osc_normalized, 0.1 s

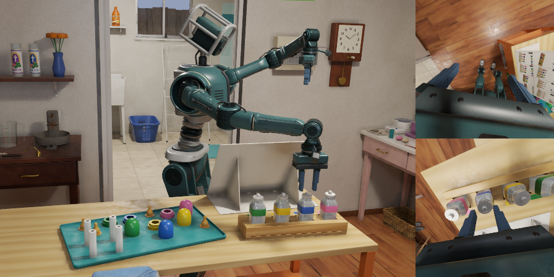R 572 -468 161, 0 0 -100, -90 -45 0, 38. L 494 176 457, 0 0 -100, 0 -100 0, 110. Base. Camera 636 -1941 689, -27 93 -25, 96 29 3

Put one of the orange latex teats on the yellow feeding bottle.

[-0.049, -0.022, 0.148, 0.000, 0.000, 0.000, 0.31, 0.000, 0.000, 0.000, 0.000, 0.000, 0.000, -1.00, 0.000, 0.000, 0.000]
